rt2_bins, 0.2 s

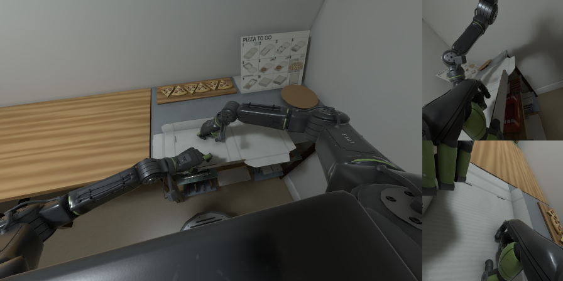R 484 -105 822, -6 -12 -99, 46 88 -14, 29, tips 16 16 107, 16 76 107, 6 44 75, -10 40 66, -22 39 60. L 340 -39 865, 13 -39 -91, -29 87 -41, 30, tips 16 -16 107, 16 -78 108, 6 -44 74, -10 -40 66, -21 -39 60. Base. Head -13 56. Camera 87 -16 1432, 54 -12 -83, -22 -97 0

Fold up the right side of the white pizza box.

0 128 128 128 128 128 128 161 128 128 128 128 129 128 128 128 128 128 128 128 128 128 128 140 127 126 128 128 128 182 128 128 128 128 128 128 128 128 128 128 128 128 128 128 128 128 128 128 128 128
